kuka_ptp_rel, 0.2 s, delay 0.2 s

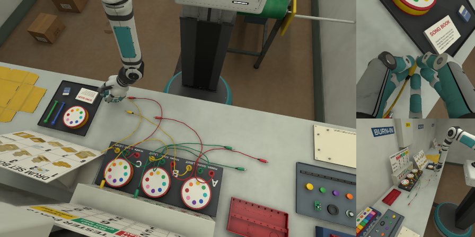R joints 31 65 109 45 -40 102, 466 -361 62, 23 -67 -71, -97 -10 -22, 18, tips 0 -16 147, 15 -5 147, 9 12 147, -11 16 148, -18 -6 149. Torso joints 850. Base. Camera 808 116 819, -37 -15 -92, -24 97 -6

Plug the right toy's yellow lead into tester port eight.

PTP_REL {A1 -0.74, A2 -6.21, A3 4.67, A4 -5.78, A5 1.04, A6 -0.78}
GRIP(14.6)
SET_ring({ring_x 1.2, ring_y -1.3, ring_z -0.7})
SET_little({little_x 1.1, little_y 0.1, little_z -0.4})
